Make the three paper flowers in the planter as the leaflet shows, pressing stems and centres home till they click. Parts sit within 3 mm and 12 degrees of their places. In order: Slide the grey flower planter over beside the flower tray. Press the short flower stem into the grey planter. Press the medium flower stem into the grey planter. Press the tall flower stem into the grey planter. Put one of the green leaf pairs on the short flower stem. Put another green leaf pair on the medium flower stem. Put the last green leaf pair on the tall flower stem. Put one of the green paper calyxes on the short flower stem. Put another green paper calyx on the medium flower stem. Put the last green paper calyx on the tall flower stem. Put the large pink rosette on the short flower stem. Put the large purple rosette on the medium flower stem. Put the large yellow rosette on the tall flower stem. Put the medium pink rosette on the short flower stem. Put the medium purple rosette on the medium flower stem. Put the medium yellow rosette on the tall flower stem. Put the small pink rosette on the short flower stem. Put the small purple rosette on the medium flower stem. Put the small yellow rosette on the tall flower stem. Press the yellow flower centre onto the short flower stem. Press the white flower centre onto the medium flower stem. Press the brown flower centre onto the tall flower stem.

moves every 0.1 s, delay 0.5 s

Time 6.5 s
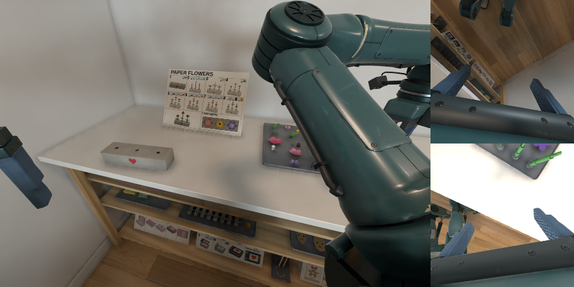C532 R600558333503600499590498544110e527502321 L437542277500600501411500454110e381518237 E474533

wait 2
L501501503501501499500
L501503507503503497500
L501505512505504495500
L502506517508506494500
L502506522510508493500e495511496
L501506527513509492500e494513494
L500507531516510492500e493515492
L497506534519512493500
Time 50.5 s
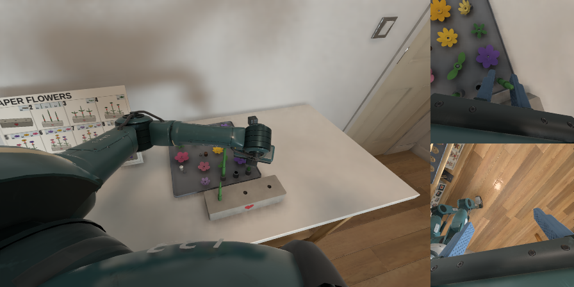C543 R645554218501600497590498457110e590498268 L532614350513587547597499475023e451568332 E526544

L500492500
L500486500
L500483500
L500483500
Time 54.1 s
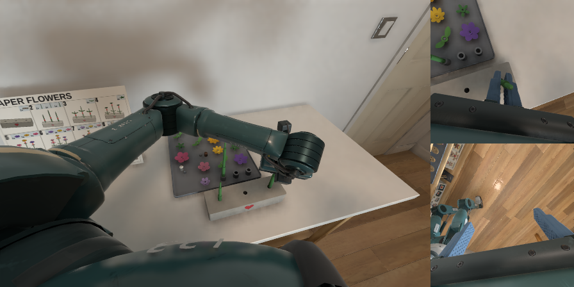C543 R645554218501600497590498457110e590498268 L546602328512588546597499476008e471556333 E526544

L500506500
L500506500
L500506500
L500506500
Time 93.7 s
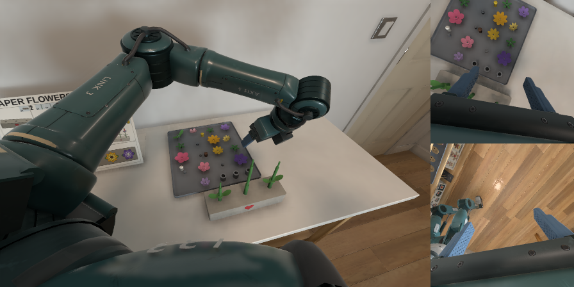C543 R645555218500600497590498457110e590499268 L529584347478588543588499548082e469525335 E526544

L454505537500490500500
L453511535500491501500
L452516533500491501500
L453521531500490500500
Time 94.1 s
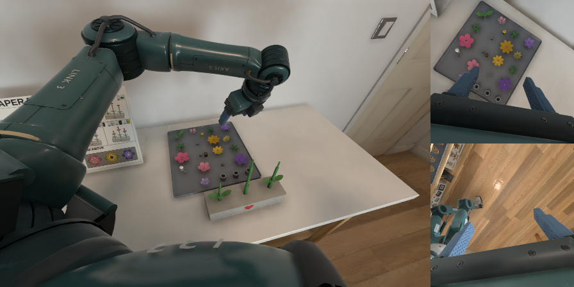C543 R645555218501600497590498457110e590499268 L512578364471588539580500560082e454522336 E526544

L455526528501490500500
L457531525501491500500
L460537522500491500500e490515499
L464542517500490500500e495517500
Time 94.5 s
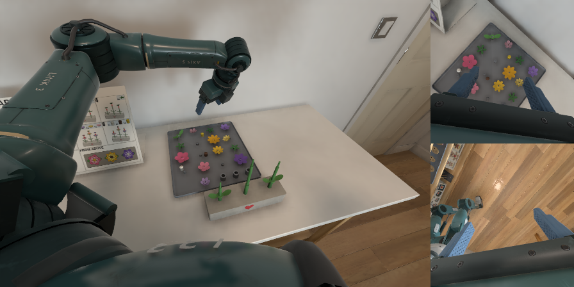C543 R645554218501600497590498457110e590498268 L491580380466587534570500571082e441525335 E526544

L468546513501490500500e499519501
L477546509501492500500
L486541506500494500500
L493532502
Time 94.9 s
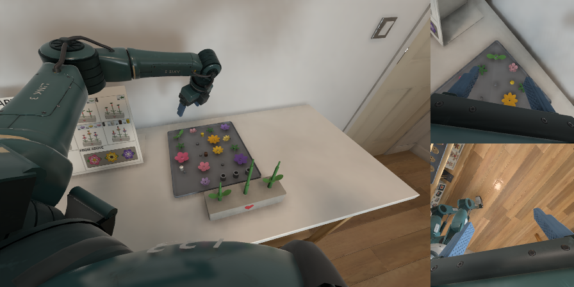C543 R645554218501600497590498457110e590498268 L471591392461587529559500581082e433531335 E526544

L498521500
L500510500
hold
hold
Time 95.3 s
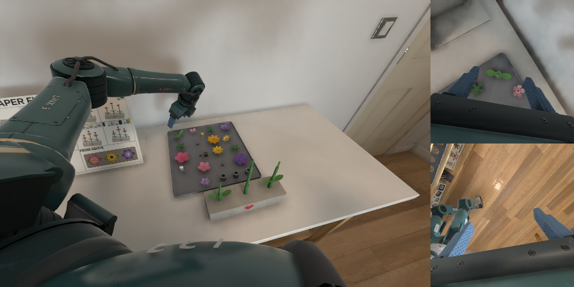C543 R645554218501600497590498457110e590498268 L458611398457587523547500588082e432539335 E526544

L500505500501501500500
L500510500501502500500
L500513500500502500500
L500512501500502500500
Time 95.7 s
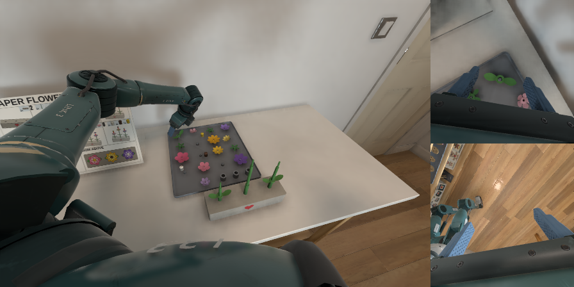C543 R645554218501600497590498457110e590498268 L456621399457587522545500589082e434545335 E526544

L500510501
L500507500
L501504500
L501503500
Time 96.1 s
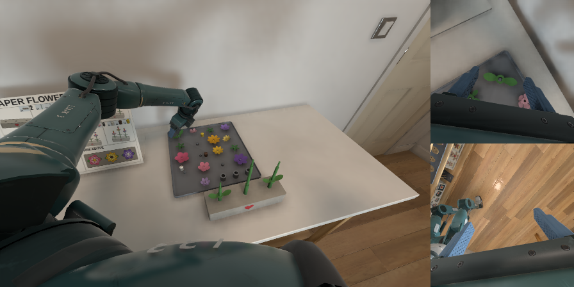C543 R645554218501600497590498457110e590498268 L456623399457587523546499589082e434545335 E526544

hold
hold
L500500500500500500483
hold
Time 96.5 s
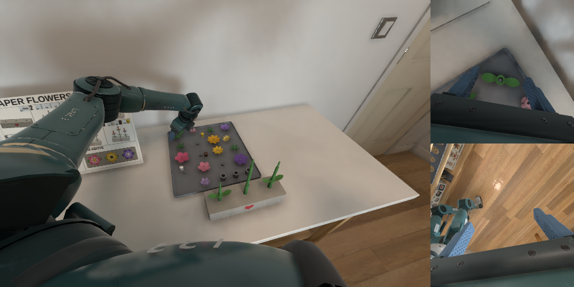C543 R645554218501600497590498457110e590498268 L456628399457587524548499588082e435548335 E526544

hold
hold
hold
hold
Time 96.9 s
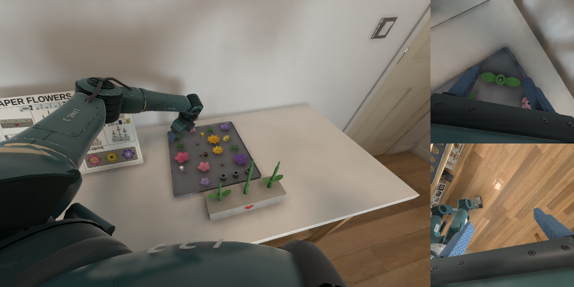C543 R645554218501600497590498457110e590498268 L456628399457587524548499588082e436548335 E526544

L500499500
L500497500
L500493500
L500489500
L499488500
L500489500
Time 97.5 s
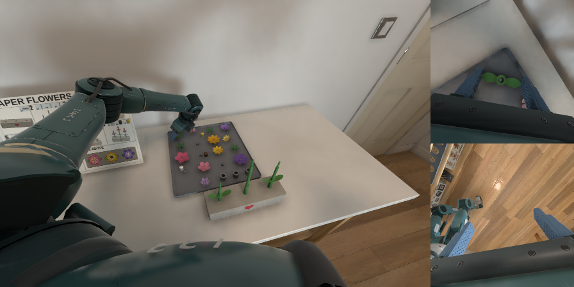C543 R645554218501600497590498457110e590498268 L456628399457587524548499588069e436548335 E526544

L500490500
hold
hold
L500500500
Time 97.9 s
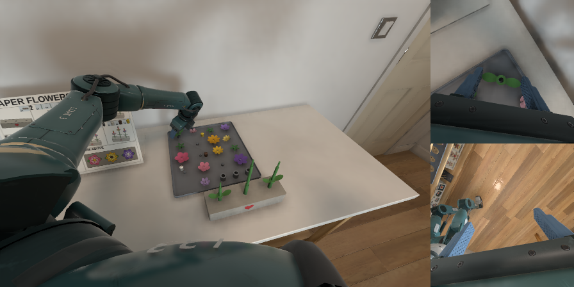C543 R645554218501600497590498457110e590498268 L456625399457587524548499588069e435547335 E526544

hold
L501498499
L507489492500502500500
L514478483500504500500
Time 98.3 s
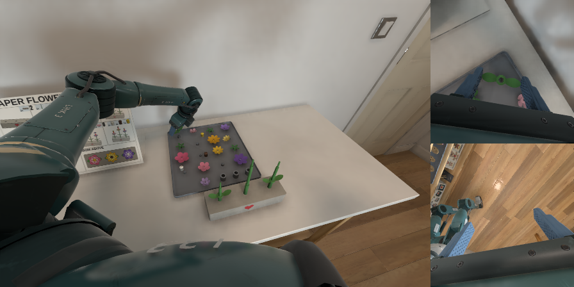C543 R645554218501600497590498457110e590498268 L456622399457587524548499588069e434545335 E526544

L523472473500507500500
L531469465500510500500
L535470461499512500500e495481498
L536471459499512500500
L536472458499512501500
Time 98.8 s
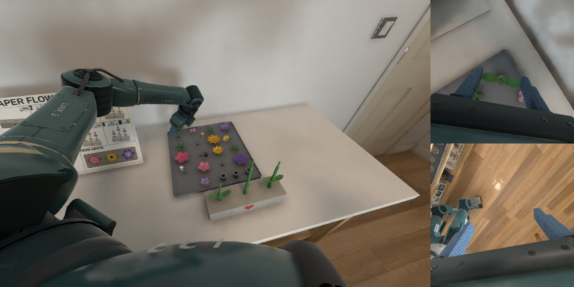C543 R645554218501600497590498457110e590498268 L458618397458587525550499587069e433544335 E526544

L536473458499512501500
L537473458499513500500
L537474457500513500500
L537475457500512500500e522483503
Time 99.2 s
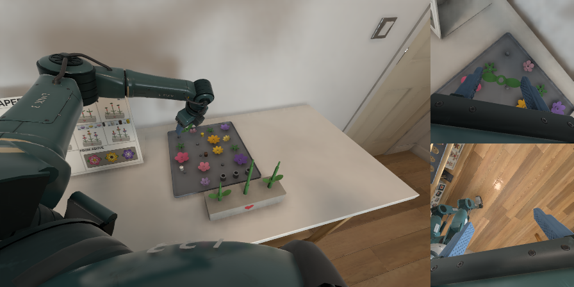C543 R645554218501600497590498457110e590499268 L471605382463587532563499578069e428536334 E526544

L537476457499512500500
L537476456499513500500
L538477455499513500500e537478499
L538477456500512500500e540473496
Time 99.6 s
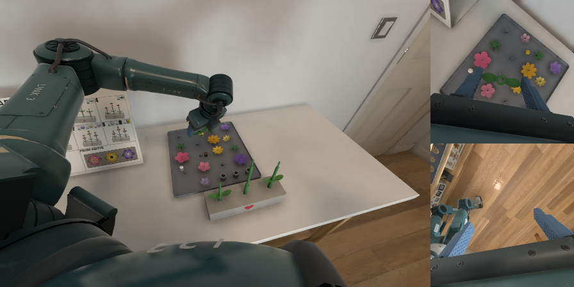C543 R645555218501600497590498457110e590499268 L489592361470587539578499563069e433529335 E526544

L538479456500512500500e542469491
L536484459499511500500e541471488
L531490465499509500500e536482489
L521500476
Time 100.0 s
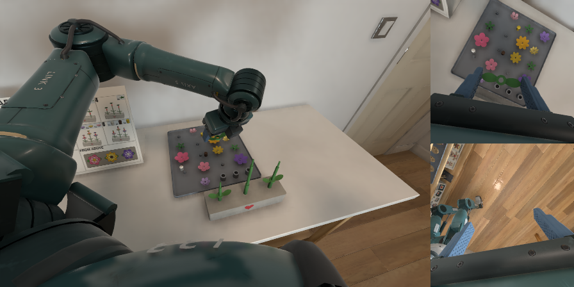C543 R645554218501600497590498457110e590498268 L503582344477587543587499549069e443524335 E526544

L511508487
L504507495
L501503499500501500500
hold
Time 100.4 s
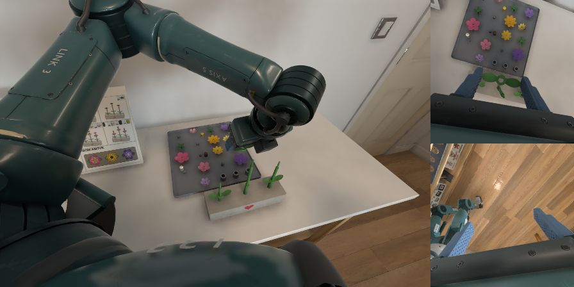C543 R645555218501600497590498457110e590499268 L519574327484587547594499533069e461511332 E526544

hold
L501501501
L501503501
L501506501
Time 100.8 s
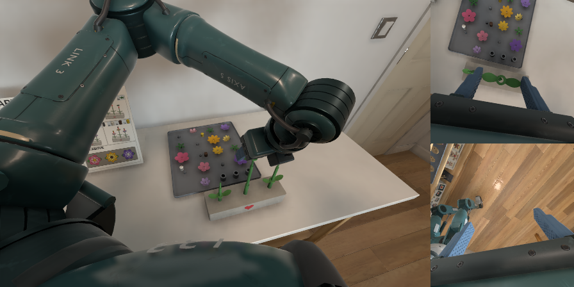C543 R645555218501600497590498457110e590499268 L524576321485587547595499531069e469511330 E526544

L500508501
L500510500
L500511500
L500510500
L500508500
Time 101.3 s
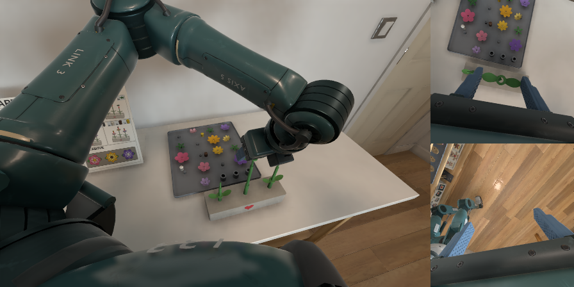C543 R645555218501600497590498457110e590499268 L524577321486587547595500530069e469511331 E526544

L500505500
L500502500
L500501500
hold
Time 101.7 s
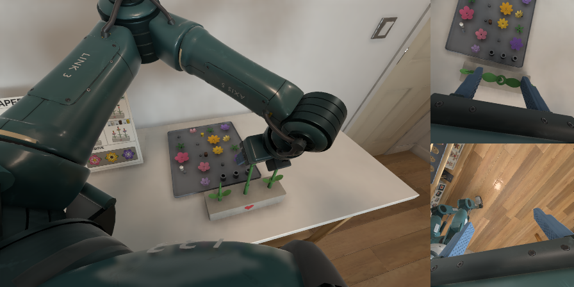C543 R645555218501600497590498457110e590499268 L524581322486587547595500530069e470513331 E526544

hold
hold
L500500500500499500500
hold
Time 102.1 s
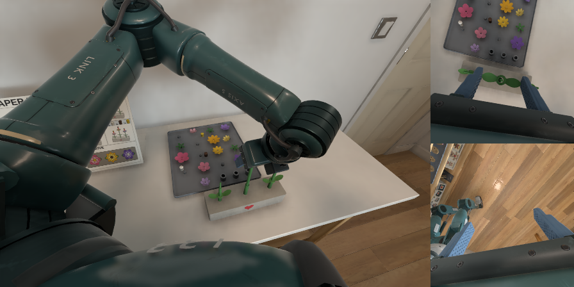C543 R645555218501600497590498457110e590499268 L524583322486587547595500530069e471515332 E526544

L500501499
L500503499
L500505500
hold
L500500500
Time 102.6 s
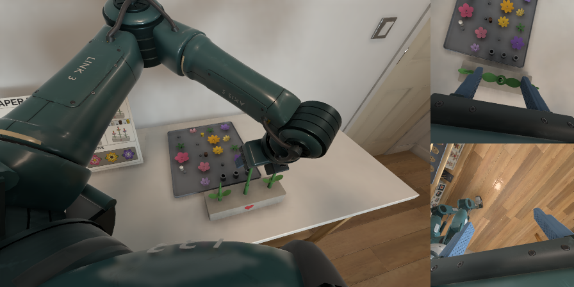C543 R645555218501600497590498457110e590499268 L524584322485587547595499531069e471515332 E526544

hold
hold
hold
hold
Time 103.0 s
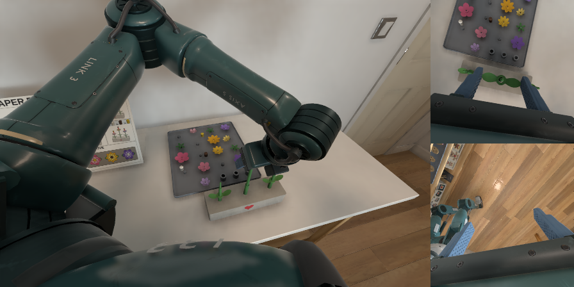C543 R645555218501600497590498457110e590499268 L524584322485587547595499531069e471515332 E526544

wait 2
L500498500
hold
L500499501
L499501501
L499503501
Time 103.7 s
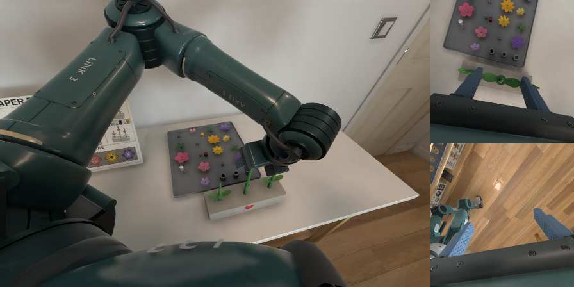C543 R645555218501600497590498457110e590499268 L524584321485587547595500531069e471515332 E526544

L500505500
L500500500
hold
hold
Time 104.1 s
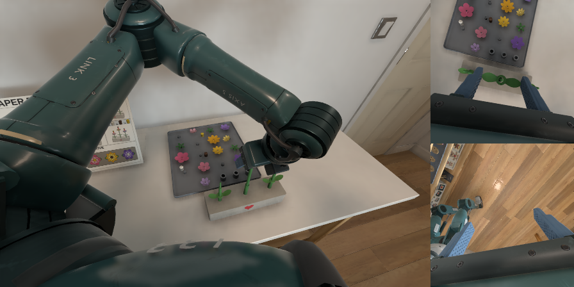C543 R645555218501600497590498457110e590499268 L524584322485587547595499531069e471515332 E526544

hold
hold
hold
hold
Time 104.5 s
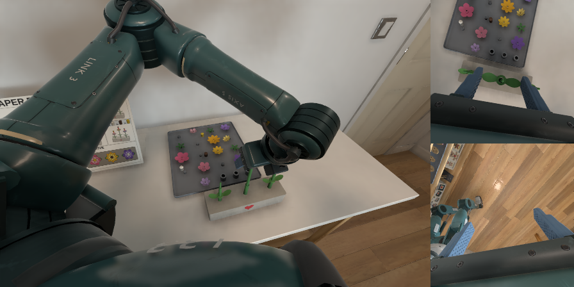C543 R645555218501600497590498457110e590499268 L524584322485587547595499531069e471515332 E526544

L500499500
L500498500
L501498500
L501499500500501500500
L500501500
L500504500
L500505500
L500500500
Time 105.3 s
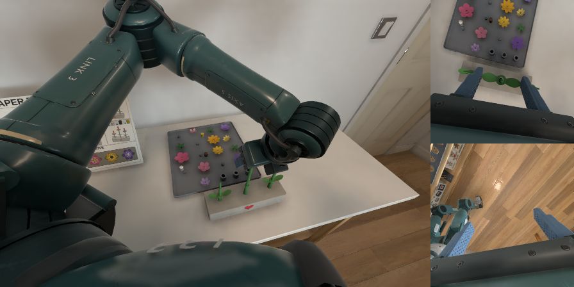C543 R645555218501600497590498457110e590499268 L524584322485587547595500531069e471515332 E526544

hold
hold
hold
hold
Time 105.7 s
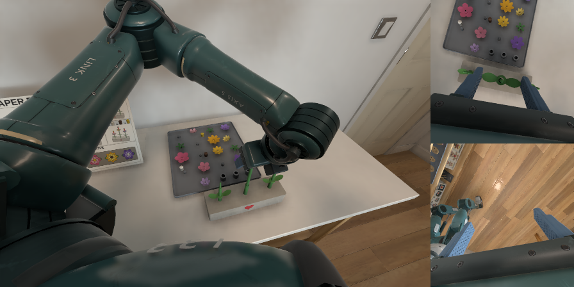C543 R645555218501600497590498457110e590499268 L524584322486587547595499530069e471515332 E526544

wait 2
L500499500
L500498500
L500498499
hold
L501501499
L501504499
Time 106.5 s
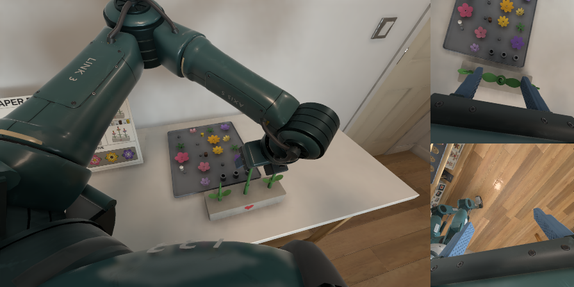C543 R645555218501600497590498457110e590499268 L524584322486587547595500530069e471515332 E526544

L500505500
L500500500
hold
hold
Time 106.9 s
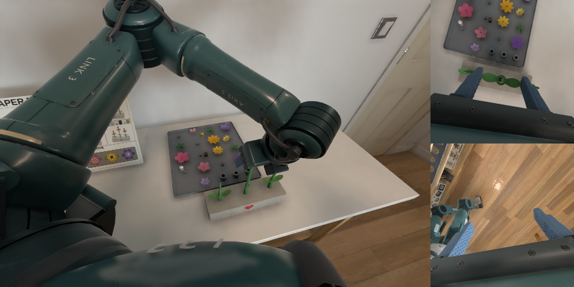C543 R645555218501600497590498457110e590499268 L524584321486587547595499530069e471515332 E526544

hold
hold
hold
hold
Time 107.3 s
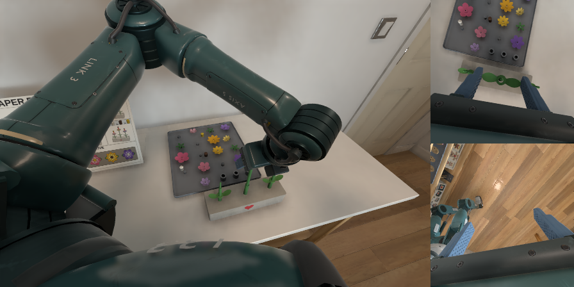C543 R645555218501600497590498457110e590499268 L524584321486587547595500530069e471515332 E526544

L499499500
L499498500
L499498500500499499500
L499499500
L499502501
L499504501
L500505500
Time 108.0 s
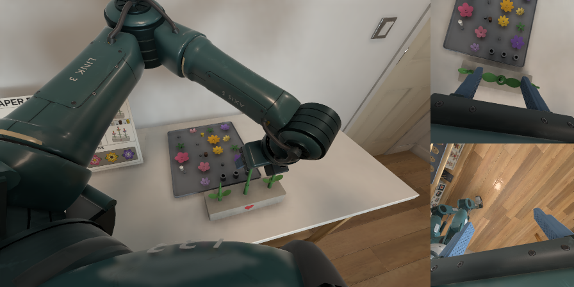C543 R645555218501600497590498457110e590499268 L524584321486587547595500530069e471515332 E526544

L500500500
hold
hold
hold
